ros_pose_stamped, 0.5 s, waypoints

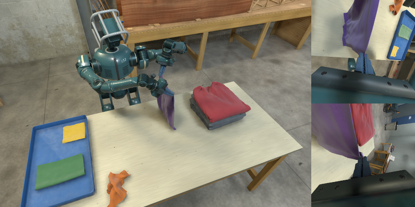R 536 267 1170, 18 80 -57, 0 58 81, 2. L 327 273 1173, 22 -36 -91, 0 -93 37, 2. Base. Camera 1324 -111 1938, -67 23 -70, 33 94 0
right_pose: {position: {x: 0.5363, y: 0.2670, z: 1.1703}, orientation: {x: 0.039, y: 0.886, z: 0.454, w: 0.079}}
right_gripper: {position: 0.0024}
left_pose: {position: {x: 0.3266, y: 0.2727, z: 1.1728}, orientation: {x: 0.976, y: 0.021, z: 0.108, w: 0.189}}
left_gripper: {position: 0.0020}
base: {forward: 0.0000, left: 0.0000, turn_left: 0.000}

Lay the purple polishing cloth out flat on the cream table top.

right_pose: {position: {x: 0.5373, y: 0.1226, z: 1.0337}, orientation: {x: 0.003, y: 0.939, z: 0.344, w: 0.012}}
right_gripper: {position: 0.0000}
left_pose: {position: {x: 0.3259, y: 0.1259, z: 1.0374}, orientation: {x: 0.998, y: 0.002, z: 0.057, w: 0.034}}
left_gripper: {position: 0.0003}
base: {forward: -0.0001, left: 0.0001, turn_left: 0.000}
